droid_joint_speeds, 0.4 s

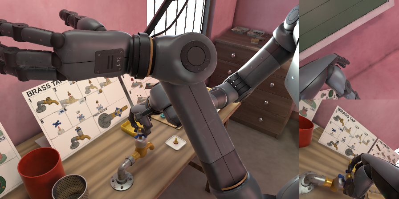R joints 26 13 -46 96 -10 -106 90, 549 -81 169, 0 1 -100, 71 -70 -1, 5, tips 18 29 107, 25 59 109, 6 44 74, -13 40 66. L joints 26 13 -8 123 -33 -60 128, 622 244 624, 93 -33 17, -33 -94 -2, 96, tips 17 13 122, 29 -106 123, 6 -107 125, -18 -107 121. Torso joints 783. Base. Camera 408 544 721, 14 -82 -55, -98 -17 0

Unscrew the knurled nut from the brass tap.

[-0.06, 0.18, -0.03, 0.19, 0.11, 0.26, -0.31, 1.00, -0.001, 0.005, -0.002, -0.001, -0.008, -0.003, 0.000, 0.000, -0.007, 0.000, 0.000, -0.007, 0.00, 0.00, -0.01, 0.00, -0.01, 0.00, 0.00, 0.00, 0.000, 0.000, 0.000, 0.000, 0.000, 0.000, 0.000, 0.000, 0.000, 0.000, 0.000, 0.000, 0.000, 0.000, 0.000, 0.000]
